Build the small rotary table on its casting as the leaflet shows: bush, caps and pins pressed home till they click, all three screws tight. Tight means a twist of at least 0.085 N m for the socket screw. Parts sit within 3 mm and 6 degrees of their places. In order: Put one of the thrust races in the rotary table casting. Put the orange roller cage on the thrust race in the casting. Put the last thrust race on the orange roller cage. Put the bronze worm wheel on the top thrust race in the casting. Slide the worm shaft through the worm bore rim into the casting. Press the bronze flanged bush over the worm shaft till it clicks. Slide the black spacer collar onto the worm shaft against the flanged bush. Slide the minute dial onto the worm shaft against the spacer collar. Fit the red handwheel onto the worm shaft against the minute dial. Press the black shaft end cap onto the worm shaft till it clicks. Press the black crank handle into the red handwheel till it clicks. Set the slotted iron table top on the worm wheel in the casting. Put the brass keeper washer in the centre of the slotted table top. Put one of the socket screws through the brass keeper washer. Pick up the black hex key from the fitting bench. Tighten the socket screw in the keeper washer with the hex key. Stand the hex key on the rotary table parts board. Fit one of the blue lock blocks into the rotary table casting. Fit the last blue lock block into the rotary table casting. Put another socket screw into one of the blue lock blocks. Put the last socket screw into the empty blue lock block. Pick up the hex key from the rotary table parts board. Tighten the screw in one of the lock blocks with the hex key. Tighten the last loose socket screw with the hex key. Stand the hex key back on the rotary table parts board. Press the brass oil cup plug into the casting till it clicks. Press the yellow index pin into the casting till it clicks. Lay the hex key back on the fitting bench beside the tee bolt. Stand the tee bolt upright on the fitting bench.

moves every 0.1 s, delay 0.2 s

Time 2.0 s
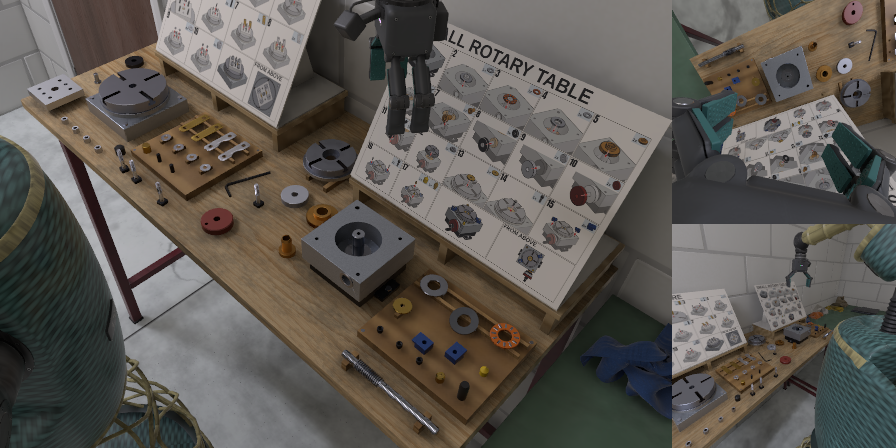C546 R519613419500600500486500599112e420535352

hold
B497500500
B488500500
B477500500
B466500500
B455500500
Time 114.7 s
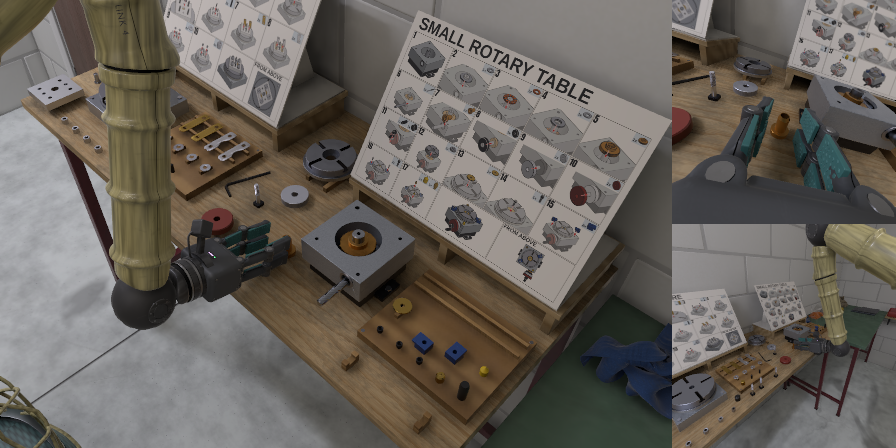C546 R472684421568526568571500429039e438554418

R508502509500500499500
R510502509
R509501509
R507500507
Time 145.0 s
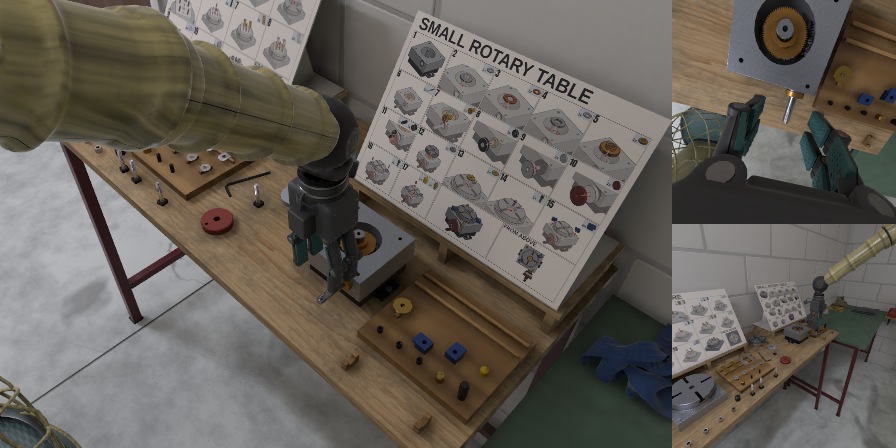C546 R494662395501600501571500429058e443531314

R464495540500498501500
R464496540
R465497541500498501500e495488536
R464497543
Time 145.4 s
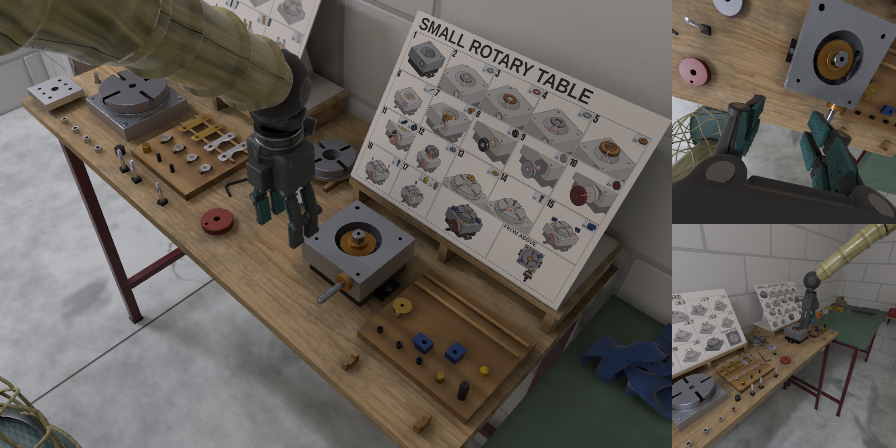C546 R479657412501600500573499431058e440524326

R464496542501498500500
R464496540
R464497540501498501500
R465498540e492493538
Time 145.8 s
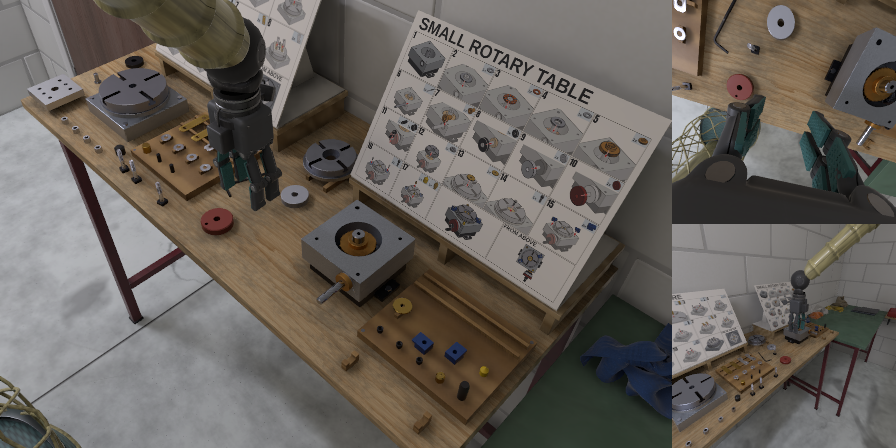C546 R464656430501600499574499433058e437519343

R465497542501498500500
R464497543
R466498544500498500500
R470499545500497501500
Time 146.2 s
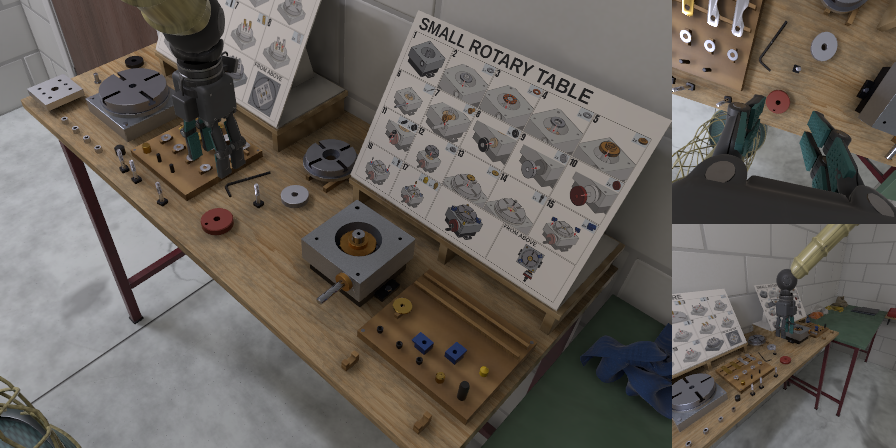C546 R448655447500600500576499435058e433515360

R472501546501497501500e491504539
R473501546501497500500
R472501546501497500500
R472501547501497501500
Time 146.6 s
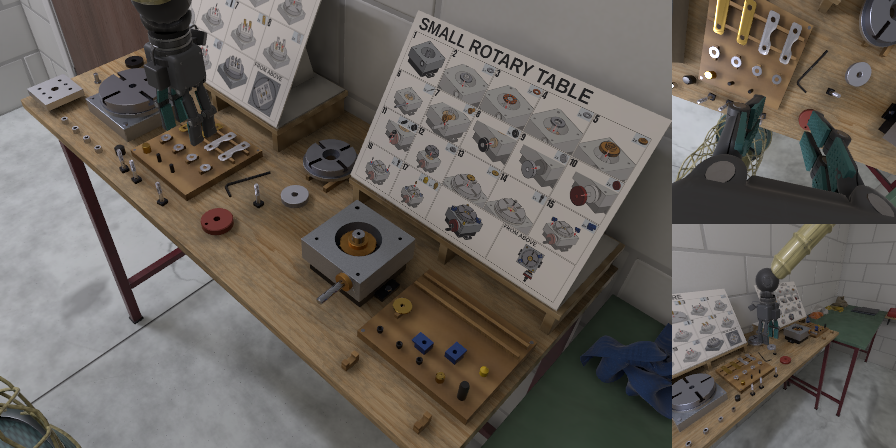C546 R435655467500600499578499438058e428516379

R473502547501497501500e488509539
R475501547501496500500
R473501547501496500500
R473501546500497500500
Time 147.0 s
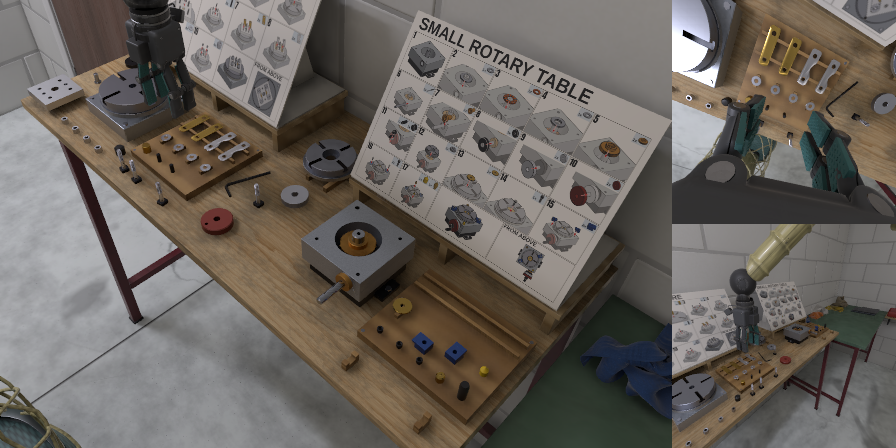C546 R423656487500600500581500442058e423519396

R474502546500497500500e484513538
R474502547501497500500
R473501546501497500500
R473502546501497500500
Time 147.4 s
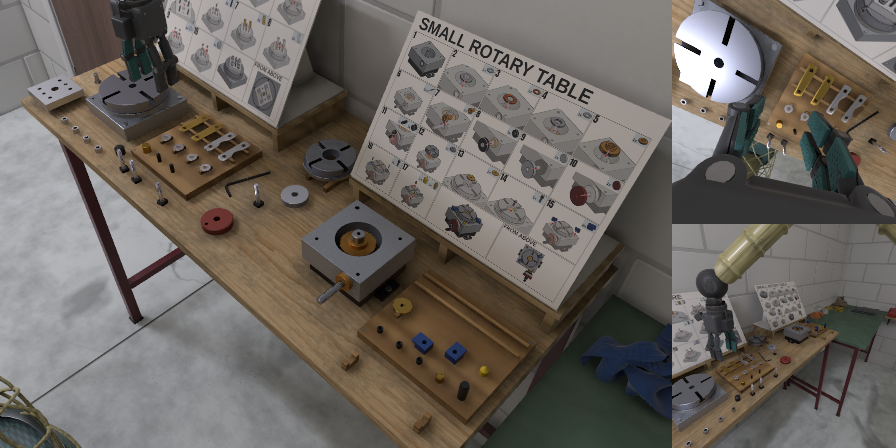C546 R411656508500600499584499446058e417525413

R473502547501496500500e480518534
R473502547501496500500e486524533
R473502546501497500500e494529530
R474502546501497500500
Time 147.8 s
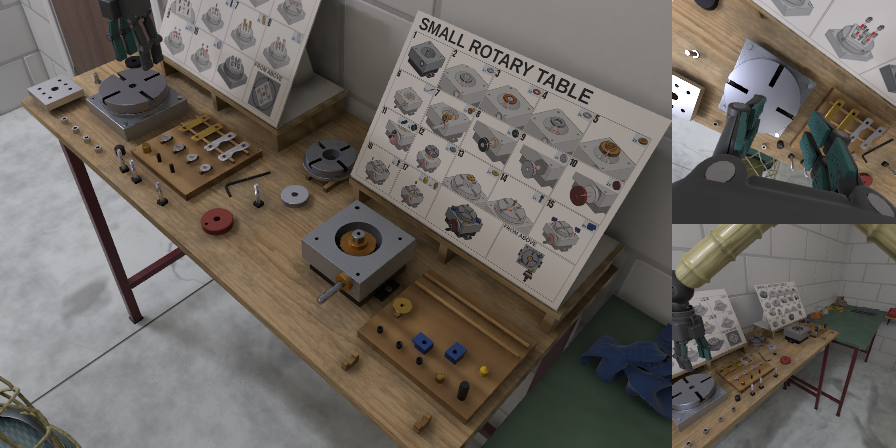C546 R399657528500600499587500450058e409533429

R475502545501497500500
R473503546501497500500e483532531
R476506546501497500500e486539531
R479511547501497500500e487547532
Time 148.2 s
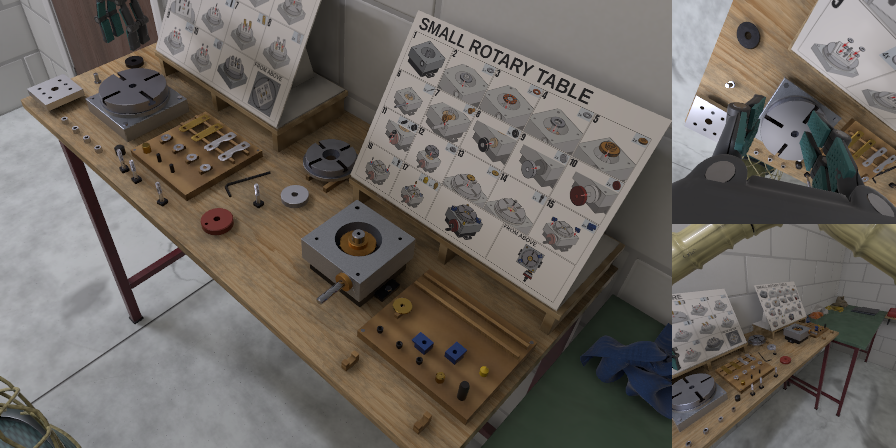C546 R387658548500600499589500455058e404545443

R487519547e486552532
R494526542
R498529531
R499530518
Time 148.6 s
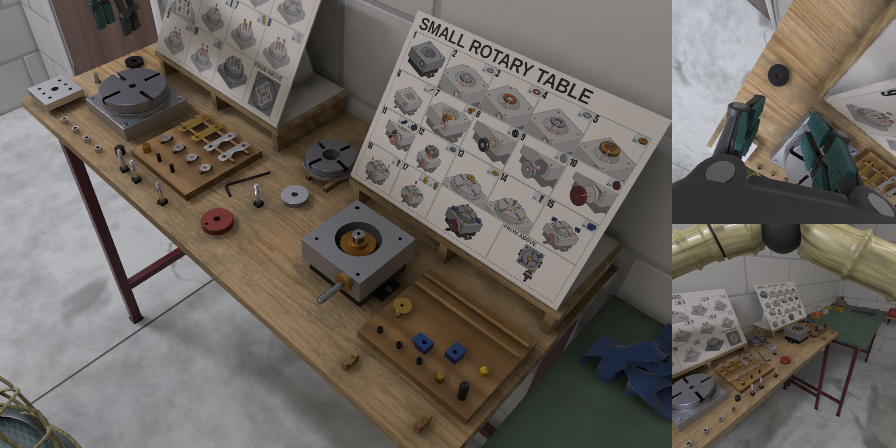C546 R378662569499600499591500458058e397566457

R500528508
R500525502
R501518500
R501511500
